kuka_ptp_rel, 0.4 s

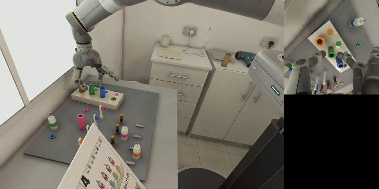R joints -11 78 -47 60 31 73 79, 743 -145 97, -4 -4 -100, -68 -74 6, 35, tips 0 -30 176, 30 122 159, 0 28 178, -30 121 160. Torso joints 905. Base. Camera 429 451 523, 9 -81 -58, -98 -18 10

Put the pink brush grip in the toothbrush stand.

PTP_REL {A1 -4.60, A2 -4.64, A3 -0.55, A4 5.82, A5 -0.98, A6 0.08, A7 0.24}
GRIP(35.6)
SET_index({index_x 0.0, index_y 1.9, index_z -0.9})
SET_ring({ring_x 0.0, ring_y 1.5, ring_z -1.7})
